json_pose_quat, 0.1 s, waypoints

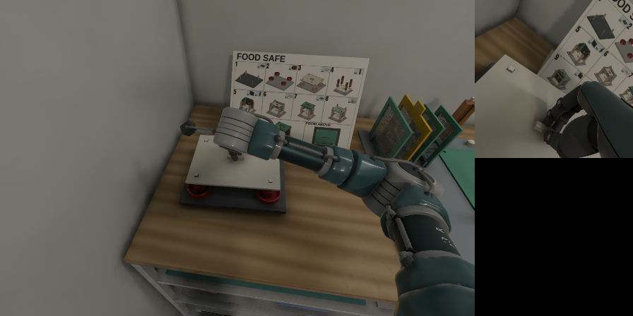R 573 -64 100, 7 1 -100, 96 -27 6, 1, tips 14 38 124, 23 54 126, 5 55 125, -11 43 56, -22 42 51. Base. Head -7 47. Camera 133 -13 561, 68 -9 -73, -13 -99 0
{"arm": {"position": [0.573, -0.064, 0.100], "rotation": [0.017, 0.797, 0.603, 0.029], "gripper": 0.001, "thumb": [0.014, 0.038, 0.124], "index": [0.023, 0.054, 0.126], "middle": [0.005, 0.055, 0.125], "ring": [-0.011, 0.043, 0.056], "little": [-0.022, 0.042, 0.051]}, "base": [0.000, 0.000, 0.000], "head": [-0.130, 0.818]}

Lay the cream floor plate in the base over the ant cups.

{"arm": {"position": [0.573, -0.065, 0.088], "rotation": [0.014, 0.798, 0.602, 0.026], "thumb": [0.019, 0.075, 0.104], "index": [0.019, 0.033, 0.115], "middle": [0.005, 0.037, 0.114], "little": [-0.021, 0.042, 0.051]}, "base": [0.000, 0.001, 0.000], "head": [-0.139, 0.814]}
